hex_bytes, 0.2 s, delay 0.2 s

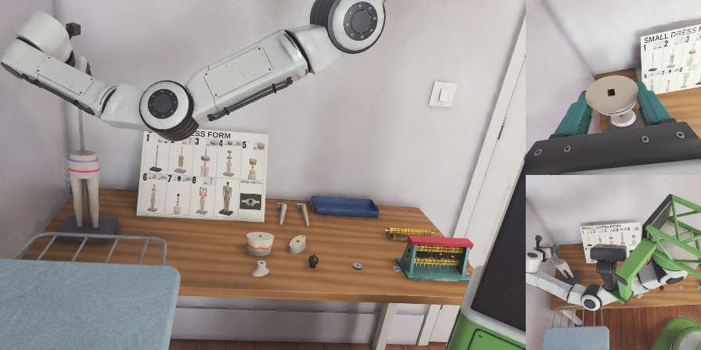R -451 251 1064, -4 64 76, 100 0 6, 64. Base. Camera 683, 4 38 92, 99 -10 0

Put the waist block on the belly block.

7617F98888008008006DB800800800
